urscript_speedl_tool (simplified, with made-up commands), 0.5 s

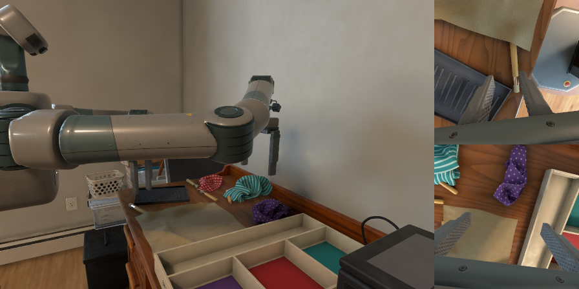R 138 221 808, 0 100 0, 52 0 -85, 128. L -275 338 894, 0 100 0, -63 1 -78, 45. Base. Camera 423, 0 18 98, 100 -2 0

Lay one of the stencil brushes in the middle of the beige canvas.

right: speedl(in_tool([0.000, 0.000, 0.000, 0.00, 0.00, 0.00]), a=5)
right: rq_move(0)
left: speedl(in_tool([0.001, 0.006, 0.002, 0.00, 0.01, 0.02]), a=5)
left: rq_move(166)
set_base([0.000, 0.000, 0.000])
